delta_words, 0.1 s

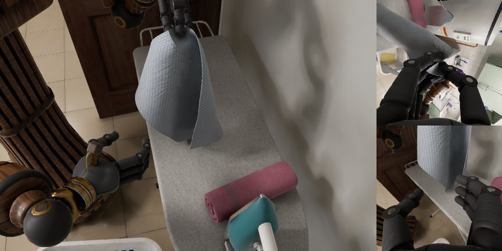R -129 601 384, 43 29 85, 89 0 -45, 61, tips 0 -40 145, 23 39 146, 0 39 146, -23 39 146. L -16 426 560, 15 63 -76, 13 -78 -61, 0, tips 0 7 145, 23 0 146, 0 -9 148, -23 2 146. Camera 1719, 0 81 59, 100 0 0

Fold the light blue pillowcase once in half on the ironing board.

R right 0 open 6t500497500i500503500m500503500r500503500 L right 0t500494497i500502499m500509497r500501499
